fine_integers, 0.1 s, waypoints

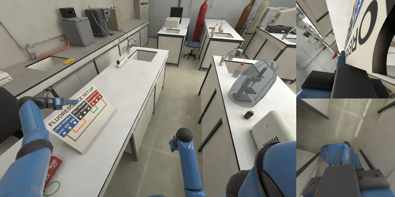R 373 -249 62, 11 -1 -99, 1 -100 1, 31. L 746 371 251, 48 -67 -56, 46 74 -50, 7. Base. Head -11 43. Camera 110 -17 801, 71 -14 -69, -20 -98 0
37338,-24858,6201,31308,85,1737,3069,74552,37073,25063,3604,22882,-8780,699,0,0,0,-2000,7586

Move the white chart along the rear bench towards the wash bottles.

37381,-24854,6200,31310,120,1725,3068,74558,37085,26565,3503,22809,-8791,0,9,4,5,-2000,7586
